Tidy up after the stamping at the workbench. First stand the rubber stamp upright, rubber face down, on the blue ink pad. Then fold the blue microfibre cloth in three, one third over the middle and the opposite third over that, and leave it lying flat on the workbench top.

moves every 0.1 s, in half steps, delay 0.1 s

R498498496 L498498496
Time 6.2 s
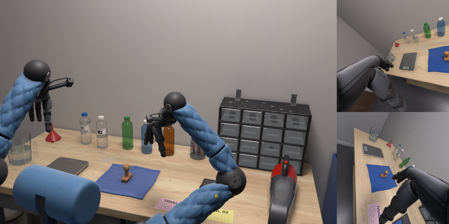C520 R490630517500600500454500589096t517487622i529606624m506607625r482607621e550636470 L398602504500600500546500411096t517513622i529394623m506393625r482393621e384610435

R493504508t500506502i499494501m500494500r501494500
R481514525t500511502i499489501m500488500r501488500 L499500494
R467526545t500512501i499488501m500488500r501488500
R455536562t500512500i499488500m500488500r501489500
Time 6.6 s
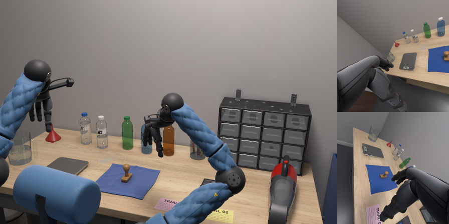C520 R486633523500600499454501589082t517497624i528595625m506596625r483596621e548635473 L398602504500600500546500411096t517513622i529394623m506393625r482393621e384610435

R451544573t500510500i499489500m500488500r501488500
R448546577t500501500i500499500m500499500r501494500
R445546578t500513500i500493500m500496500r500495500
R444548581t500503500i500497500m500497500
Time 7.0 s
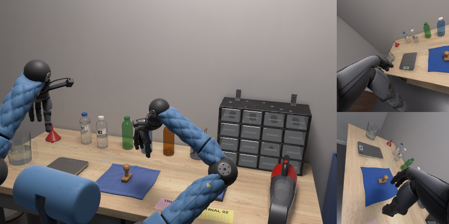C520 R475644541501600499454501589066t517506624i527587625m506589625r484586621e542631479 L398602504500600500546500411096t517513622i529394623m506393625r482393621e384610435

R444548581t500503500m500495500
R446548580t500507499i500495499m500496499
R448544577t501521497i499488499m500494499
R452540570t500499500i500501500m500500501
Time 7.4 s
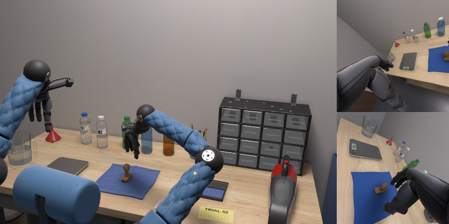C520 R463655559501600499454502589046t517518623i526578624m506582624r484584621e532627489 L398602504500600500546500411096t517513622i529394623m506393625r482393621e384610435

R460532555m500502501
R472522538
R484510521i500503500
Rt500498500
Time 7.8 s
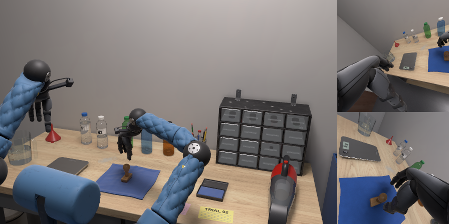C520 R456662569500600499454501589057t517511624i527583625m506584625r484584621e524626495 L398602504500600500546500411096t517513622i529394623m506393625r482393621e384610435

R499496498503500501500
hold
hold
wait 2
R498494496
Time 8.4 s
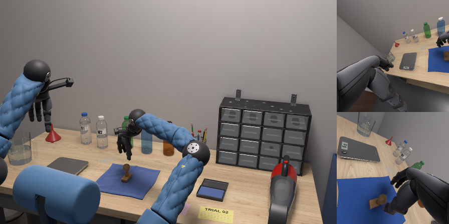C520 R456661569500600500454500589058t517510624i527584625m506584625r484584621e525626495 L398602504500600500546500411096t517513622i529394623m506393625r482393621e384610435

R499492494
hold
hold
hold
R499520494
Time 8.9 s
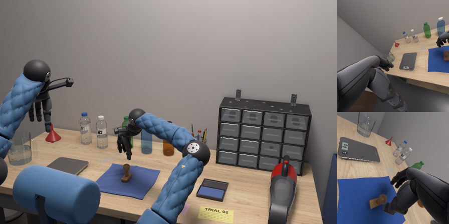C520 R456661569500600500454500589058t517510624i527584625m506584625r484584621e525625495 L398602504500600500546500411096t517513622i529394623m506393625r482393621e384610435

R502542490
R503548492
R499544494
R499544494
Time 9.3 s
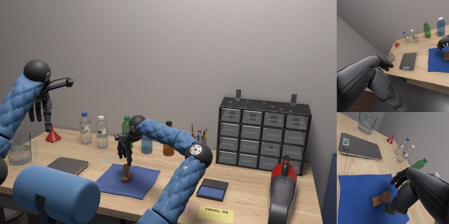C520 R456670568500600500454500589058t517510624i527584625m506584625r484584621e528629495 L398602504500600500546500411096t517513622i529394623m506393625r482393621e384610435

R500542496
R499540498
R499534498
R500518496
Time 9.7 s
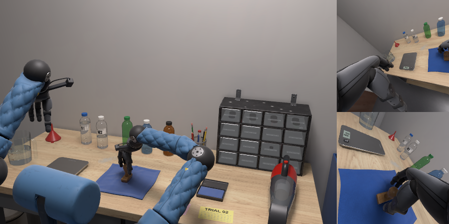C520 R456680568500600500454500589058t517510624i527584625m506584625r484584621e529632496 L398602504500600500546500411096t517513622i529394623m506393625r482393621e384610435

hold
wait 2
Rt500502500i500497500m500497500r500497500
Rt500504500i500495500m500495500r500495500
Rt500504500m500495500
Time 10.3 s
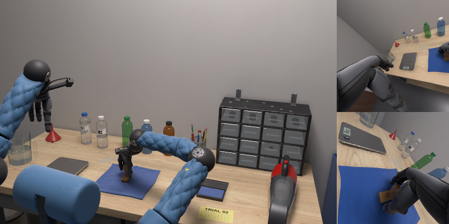C520 R457682567500600500454500589056t517511624i527582625m506583625r484583621e529632496 L398602504500600500546500411096t517513622i529394623m506393625r482393621e384610435

Rt500504500i500495500m500495500r500495500
Rt500504500i500495500m500494500r500495500
Ri500495500m500494500r500495500
Rt500504500i500495500m500494500r500495500
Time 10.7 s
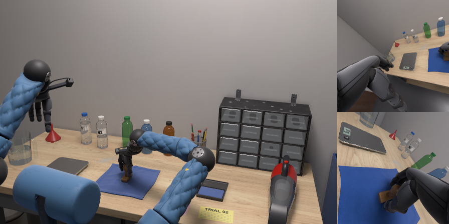C520 R457682567500600500454500589044t517516624i526576625m506576625r485577621e529632496 L398602504500600500546500411096t517513622i529394623m506393625r482393621e384610435

Rt500504500i500495500m500494500r500495500
Rt500504500i500495500m500494500r500495500
Rt500505500i500495500m500494500r500495500
Rt500505500i500495500m500494500r500494500
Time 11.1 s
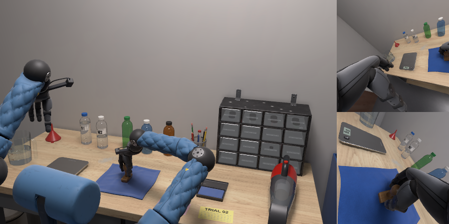C520 R457682567500600500454500589033t517520624i526570625m506568625r485570621e529632496 L398602504500600500546500411096t517513622i529394623m506393625r482393621e384610435

Rt500506500i500495500m500494500r500494500
Rt500506500i500495500m500494500r501494500
Rt500506500i500495500m500494500r501494500
Rt500506500i499495500m500494500r501494500
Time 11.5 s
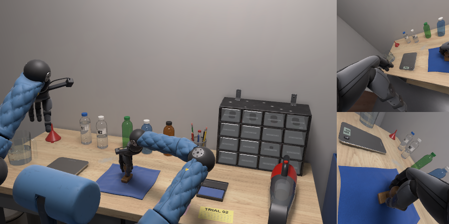C520 R457682568500600500454500589019t517527624i525564625m506561625r486563621e529632496 L398602504500600500546500411096t517513622i529394623m506393625r482393621e384610435

Rt500506500i499495500m500493500r501494500
Rt500501500i499494500m500499499r501494500
Ri499494500r501494500
Rt500508498i500497499m500495498r501494500
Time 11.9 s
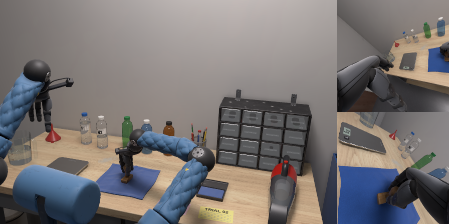C520 R456682567500600500454500589014t517528625i524558625m506559626r487556621e529632496 L398602504500600500546500411096t517513622i529394623m506393625r482393621e384610435

Rt501516496i500495498m500492498
Rt502519495i500494497
Rm500492497
Rt501515495i499492497
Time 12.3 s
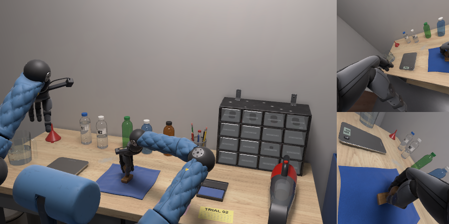C520 R457682567500600500454500589010t517532624i524558625m506558626r487551621e529632496 L398602504500600500546500411096t517513622i529394623m506393625r482393621e384610435

hold
hold
R499470498500504500500
R503446496500508500500
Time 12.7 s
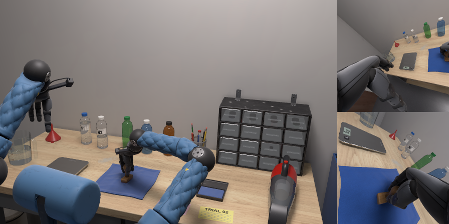C520 R457681567500600500454500589010t517532623i525558625m506558626r487551621e529631496 L398602504500600500546500411096t517513622i529394623m506393625r482393621e384610435

R517436489500516500500
R540442482500526500500
R573460476500540500500
R600480467500552500500t501515496i499491497m500491496
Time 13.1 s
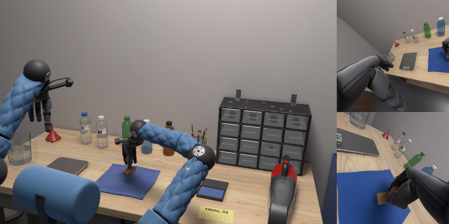C520 R463669565500600500470500595010t517532623i525558625m506558626r487551621e533628489 L398602504500600500546500411096t517513622i529394623m506393625r482393621e384610435

R609490462500558500500t501517495i499490496
R609494462499560498500t501519494i499489496m500490495
R609496462499558498500t502520493
R610496462499558498500
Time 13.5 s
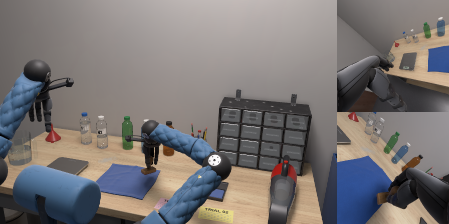C520 R487667558499600500513500599009t517532624i524558625m506558626r487551621e544633479 L398602504500600500546500411096t517513622i529394623m506393625r482393621e384610435

R612498461499558498500
R612496461498558496500
R610496462496558497500
R609496464499558498500
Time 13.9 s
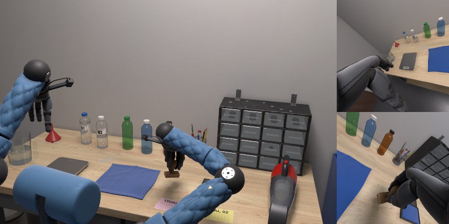C520 R512667550499600500555500584009t517532623i524558625m506558626r487551621e551637469 L398602504500600500546500411096t517513622i529394623m506393625r482393621e384610435

R603498465499556498500e507490459
R595502467498550496500e497474457
R580508472498540496500e498480468
R564512475499528498500
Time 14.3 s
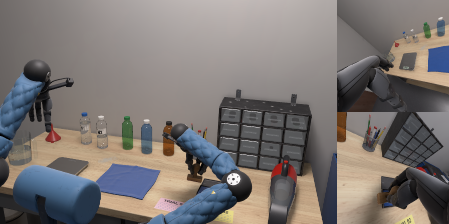C520 R534668543499600500583500556009t517533623i524558625m506558626r487551621e552635460 L398602504500600500546500411096t517513622i529394623m506393625r482393621e384610435

R550514480499520498500
R539514485499516498500
R522506491500510500500t502516495i499490496
Rt501513496i499492497m500491496
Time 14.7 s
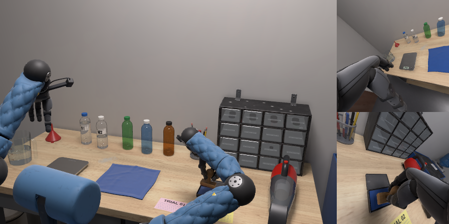C520 R545672540500600500590501543009t517533623i524558625m506558626r487551621e553636456 L398602504500600500546500411096t517513622i529394623m506393625r482393621e384610435

hold
R498498496501500497500
hold
hold
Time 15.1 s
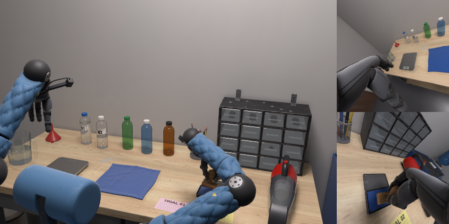C520 R545672539500600500591500542010t517532623i524558625m506558626r487551621e553636456 L398602504500600500546500411096t517513622i529394623m506393625r482393621e384610435

R501510502500498500500
R503526505
R502528504
R500520500
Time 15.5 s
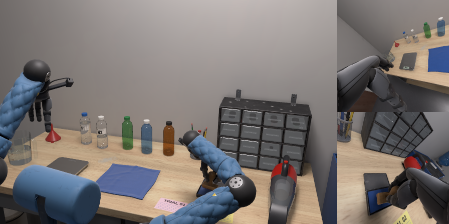C520 R545676541500600500590500543010t517532623i524558625m506558626r487551621e554637457 L398602504500600500546500411096t517513622i529394623m506393625r482393621e384610435

R499512498
R498508496
R498502496
hold
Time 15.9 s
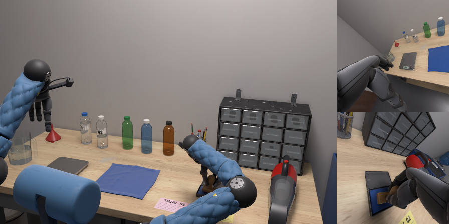C520 R545679541500600500590500543009t517532623i524558625m506558626r487551621e554638457 L398602504500600500546500411096t517513622i529394623m506393625r482393621e384610435

hold
Rt500507498i500496498m500496498
Rt500501500i500500501m500500501
Rt500499500i500501500m500501500r500501500
R501498497t500499500i500502500m500502500r500502500
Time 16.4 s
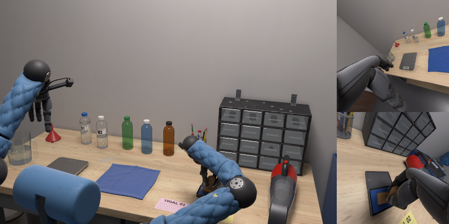C520 R545680541500600500590500543012t517530624i525559625m506559627r487551621e554638457 L398602504500600500546500411096t517513622i529394623m506393625r482393621e384610435

Rt500498499i500502499m500502499r500503500
Rt500498500i500503500m500503500r500504500
Rt500493500i501509500m500511499r499511500
Rt500488500i501513500m500514499r498521500
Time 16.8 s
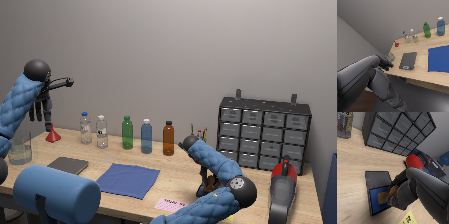C520 R545680541500600500590500543017t517528623i525562625m506562626r487554621e554638457 L398602504500600500546500411096t517513622i529394623m506393625r482393621e384610435

Rt500484500i502517500m500515499r498524500
Ri501513500m500512499
Rt500494500r499509499
Rt500499500
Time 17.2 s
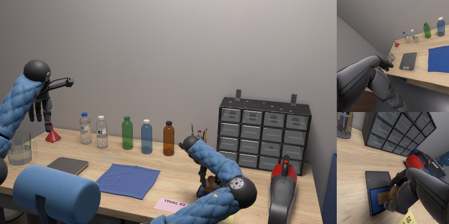C520 R545680541500600500590500543050t517513623i527579625m506579624r485579621e554638457 L398602504500600500546500411096t517513622i529394623m506393625r482393621e384610435

Rm500501500
hold
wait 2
R498470496
R498444496
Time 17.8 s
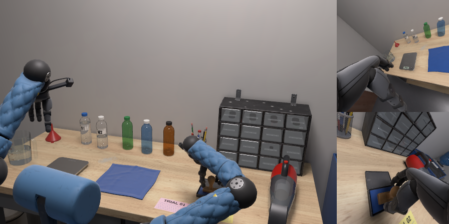C520 R545677541500600500590500543052t517512623i527581625m506581624r484581621e554637457 L398602504500600500546500411096t517513622i529394623m506393625r482393621e384610435

R498438496
R499448498
R499470498
hold
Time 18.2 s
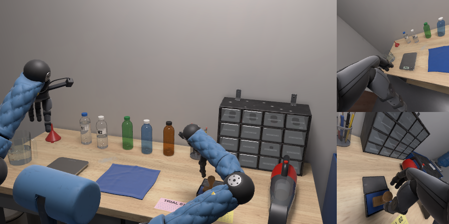C520 R545667541500600500590500543052t517512623i527581625m506581624r484581621e552635458 L398602504500600500546500411096t517513622i529394623m506393625r482393621e384610435

R500496496
hold
L499498494
R500488496e503496505 L501490493e509496500
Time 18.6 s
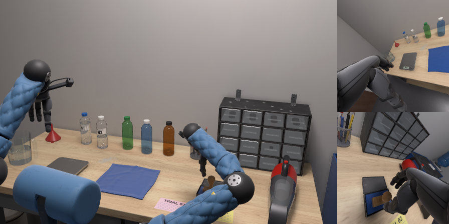C520 R545667541500600500590500543052t517512623i527581625m506581624r484581621e552635457 L398602504500600500546500411096t517513622i529394623m506393625r482393621e384610435

R502476495e505488506 L502476490e522486496
R502462495501500502500e508476507 L502462486503500501500e539476490
R499452494e507470510 L508446476505500502500e540466481
R500446496e506466513 L516426463508500503500e526454472
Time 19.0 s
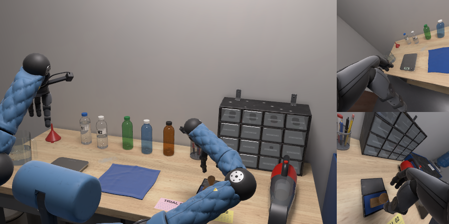C520 R546660540499600500590500543052t517512623i527581625m506581624r484581621e554630458 L400593502499600502546502411096t517513622i529394623m506393625r482393621e391604432

R500444496e505462511 L517422458506500504500e518448469
R498452496e505464511 L514432464504500503500e513452476
R497454499e504464509 L513438471502500504500e512454479
R498454501e504464509 L513438471502498504500e511454477
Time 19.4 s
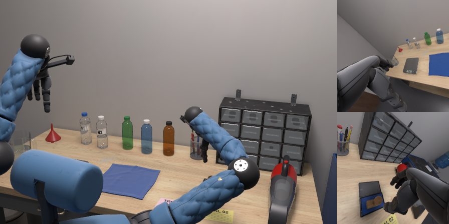C520 R546649540499600500590500543052t517512623i527581625m506581624r484581621e556621459 L404578494497600507545508411096t517513622i529394623m506393625r482393621e395592425

R499452498e504464509 L514436469503498501500e513452476
R498454496e504464507 L514436469503500501500e512454479
R498456496e504464507 L514438469501500502500e512454479
R499456498e503466510 L513440471501498502500e512454479
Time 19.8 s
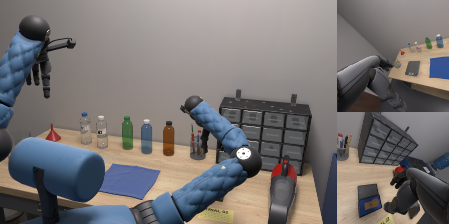C520 R546639540499600500590500543052t517512623i527581625m506581624r484581621e557612460 L407564488495599511545512412096t517513622i529394623m506393625r482393621e398581419

R498458501e503468510 L512444474501498502500e511456481
R498468501e504470509 L507456479501500502500e507458488
R497480499e503486510 L504472485e504474494
R497492499e501502511
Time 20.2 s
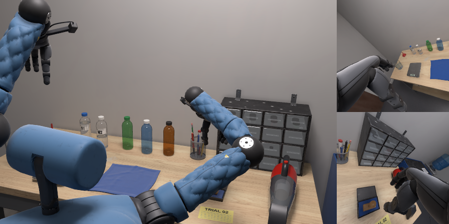C520 R546632540500600500590500543052t517512623i527581625m506581624r484581621e558606462 L409554484494599512545513412096t517513622i529394623m506393625r482393621e399572416

Re499504507
hold
hold
hold
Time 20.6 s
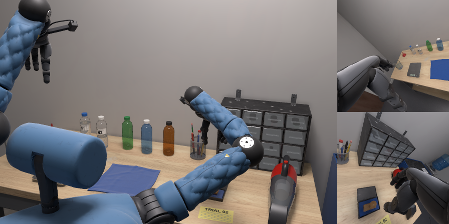C520 R545632541499600500590500543052t517512623i527581625m506581624r484581621e558607463 L409555484494599512545513412096t517513622i529394623m506393625r482393621e399572416

R492504497504494505500t500496500i500504500m500504500r500504500e504502494
R483512502509486509500t500491500i501509500m500509500r499509500e509504482
R476520501512480516500t500486500i501514500m500514500r499514500e514506473
R472524502514478520500t500483500i502516500m500517500r499513500e519518471
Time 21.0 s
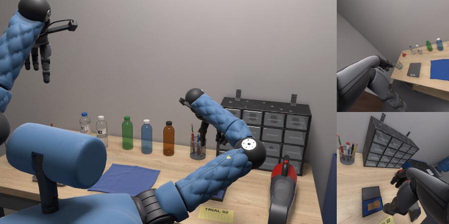C520 R542636542492600505586504551069t517504624i527590625m506590624r484590621e560608458 L409554484494599512545513412096t517513622i529394623m506393625r482393621e399572416

R470526503517476521500t500483498i501513500m500517500r499516500e523532473
R469528504518476523500i501508499
R469528504518476523500i501505499r499508500
R470528503517476521500
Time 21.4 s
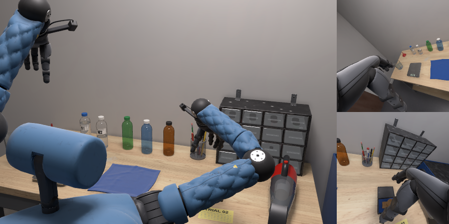C520 R535643544474595515573510567096t517488622i529602625m506606625r482606621e565615451 L409554484494599512545513412096t517513622i529394623m506393625r482393621e398571415

R470526503515476522500r500501500
R470526506515476522500
R468526507517476521500
R467524505517476521500
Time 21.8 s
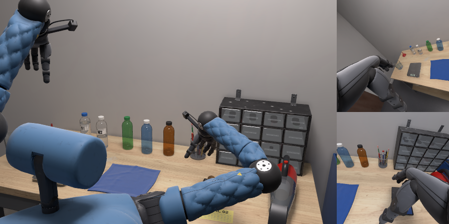C520 R527649546455587519557511581096t517487622i529605624m506607624r482607621e567619445 L409554484494599512545513412096t517513622i529394623m506393625r482393621e398571416

R468522507518476523500
R466522508517476521500
R458522509514480515500
R444524514510484511500
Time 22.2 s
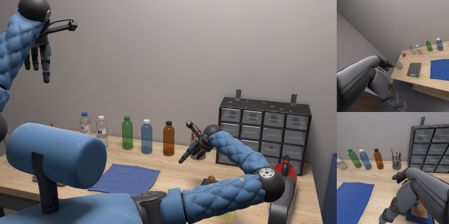C520 R518655548439577520540508591096t517487622i529605624m506607624r482607621e568624444 L409554484494599512545513412096t517513622i529394623m506393625r482393621e398571416

R425528519505490502500
R407528523501498493500
R397522526497500490500
R397516526497500490500
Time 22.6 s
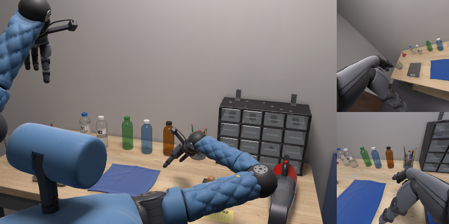C520 R499661554440578518536506593096t517487622i529605624m506607624r482607621e565628459 L409554484494599512545513412096t517513622i529394623m506393625r482393621e398571416

R398512528499502489500
R398512528499502489500
R397514526497500490500
R397514526497500490500e420554600
